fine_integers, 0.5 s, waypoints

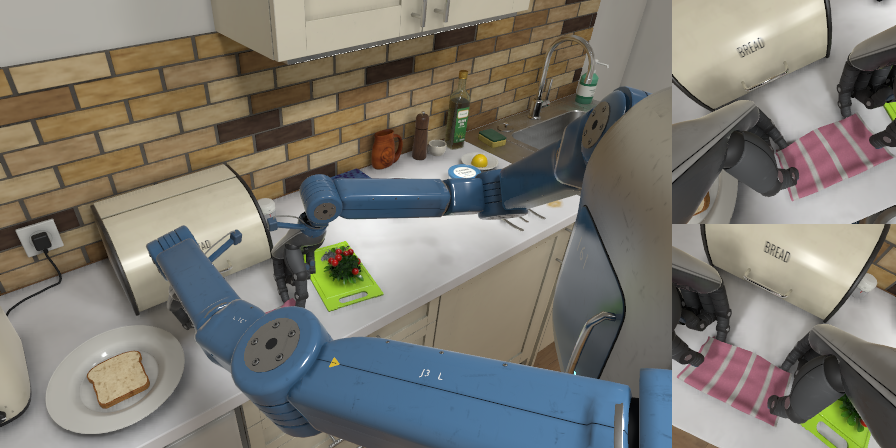R 644 -378 946, -12 44 -89, 65 -64 -40, 34, tips 21 28 177, 21 105 178, 9 62 105, -14 57 94, -30 55 85. L 757 -264 945, -45 11 -89, -66 63 41, 23, tips 21 -35 177, 22 -98 178, 9 -62 105, -14 -57 94, -30 -56 85. Camera 370 439 1765, 16 -80 -58, -98 -19 -2
64434,-37767,94551,-24845,-9709,-758,3398,2121,2831,17677,2120,10548,17779,869,6170,10519,-1430,5712,9386,-3011,5516,8487,75747,-26445,94476,11355,-24865,-4149,2298,2147,-3544,17657,2152,-9763,17774,889,-6181,10540,-1406,-5709,9396,-3021,-5574,8454

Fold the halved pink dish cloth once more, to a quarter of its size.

66690,-40039,95173,-26794,-11003,-2269,3365,2123,2798,17620,2117,10465,17781,858,6184,10547,-1438,5719,9374,-2966,5496,8512,77996,-28412,94819,11431,-26150,-1271,2286,2169,-3554,17659,2116,-9734,17764,878,-6197,10570,-1409,-5707,9400,-2989,-5514,8396
